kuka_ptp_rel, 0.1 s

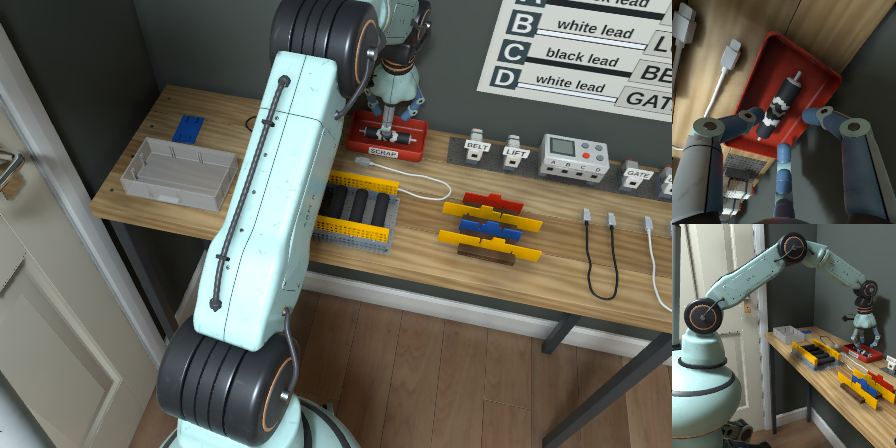R joints 29 41 71 8 51 -12, 550 -303 856, 13 -5 -99, 93 -34 14, 50, tips 0 -34 147, 28 17 147, -28 17 147. Torso joints 195. Base. Camera -276 -68 1612, 60 -10 -80, -12 -99 3

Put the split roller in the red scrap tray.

PTP_REL {A1 0.18, A2 -1.89, A3 0.74, A4 -0.05, A5 1.16, A6 -0.02}
GRIP(48.6)
